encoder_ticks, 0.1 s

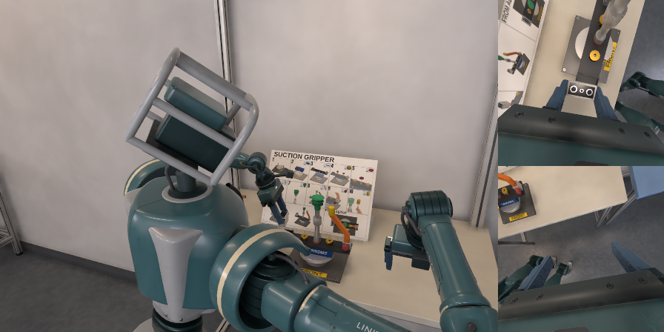R joints 81 81 -62 127 -87 84 18, 399 -300 1103, 34 18 -92, 47 -88 1, 110. L joints 89 64 -98 110 -89 59 -13, 470 231 971, 22 -33 -92, -84 -55 -1, 47. Torso joints 436. Base. Camera -257 -634 1644, 52 76 -39, 81 -59 -6
2965,2972,1343,3492,1057,3007,2254,110,3061,2778,932,3298,1038,2716,1905,47,436,0,0,2048

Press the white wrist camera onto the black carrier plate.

2966,2972,1344,3492,1057,3008,2255,110,3041,2751,929,3304,1021,2694,1907,37,436,0,0,2048
